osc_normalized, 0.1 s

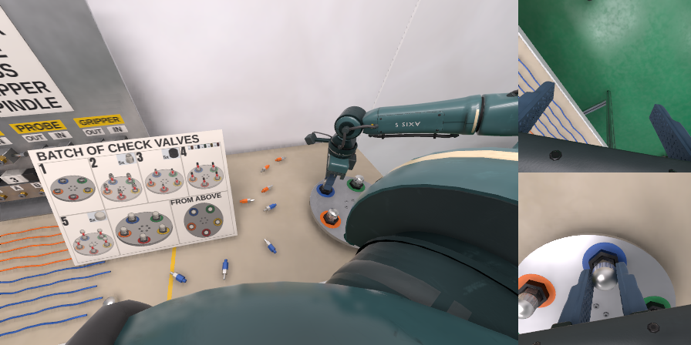R 317 -456 82, 1 0 -100, 62 -78 0, 27. L 237 425 265, 0 0 -100, -42 91 0, 110. Base. Head -34 45. Camera 96 -45 532, 59 -40 -70, -56 -83 0

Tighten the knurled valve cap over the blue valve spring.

[0.000, 0.000, -0.007, 0.001, -0.001, -0.171, 0.62, 0.000, 0.000, 0.000, 0.000, 0.000, 0.000, -1.00, 0.000, 0.000, 0.000, 0.000, 0.000]
